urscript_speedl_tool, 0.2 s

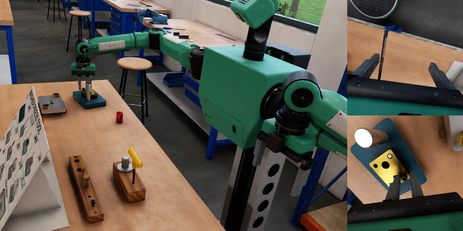R -390 642 1562, 0 100 1, -97 0 -23, 22. L 285 420 617, 0 100 0, 51 0 -86, 110. Base. Camera 1592, 5 43 90, 99 -11 0

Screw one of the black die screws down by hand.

speedl(in_tool([0.000, 0.000, 0.000, -0.01, 0.02, -1.93]), a=5) # right
rq_move(205) # right
speedl(in_tool([0.000, 0.000, 0.000, 0.00, 0.00, 0.00]), a=5) # left
rq_move(0) # left
set_base([0.000, 0.000, 0.00])
